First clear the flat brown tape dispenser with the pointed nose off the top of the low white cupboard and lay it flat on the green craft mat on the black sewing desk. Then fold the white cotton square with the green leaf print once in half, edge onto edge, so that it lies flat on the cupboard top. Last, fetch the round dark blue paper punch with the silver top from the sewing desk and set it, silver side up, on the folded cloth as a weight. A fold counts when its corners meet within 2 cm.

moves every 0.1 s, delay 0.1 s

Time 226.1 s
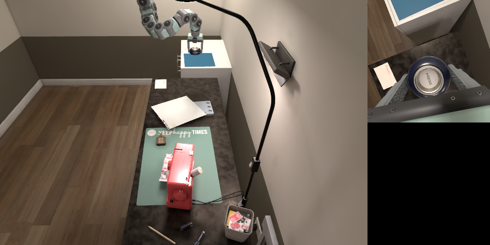C541 R524719718503598517599500487091e477656673

B500568500
B500569500
B500571500
B500572500
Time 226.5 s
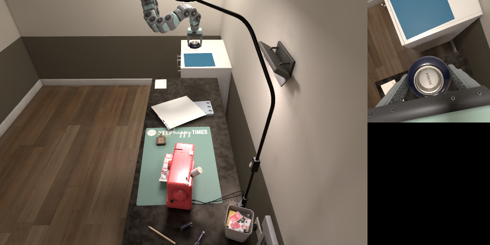C541 R524719748503598517599500487091e477656703

B500574500
B499574500
B499575500
B500575500
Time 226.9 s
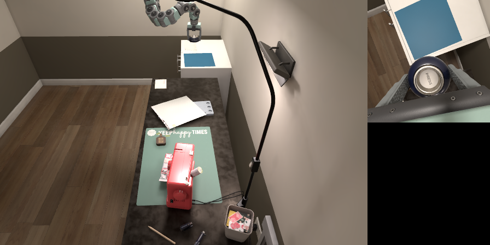C541 R523719780503598517599500488091e476656735

B500575500
B500574499
B499573499
B499572500
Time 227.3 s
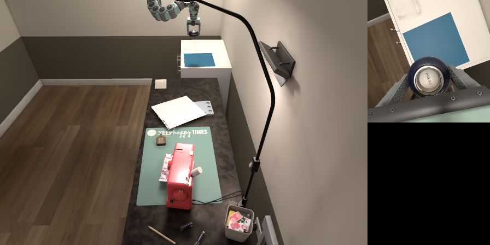C541 R523719813503598517599500487091e476656768

B500571500
B500570500
B500568500
B499566500
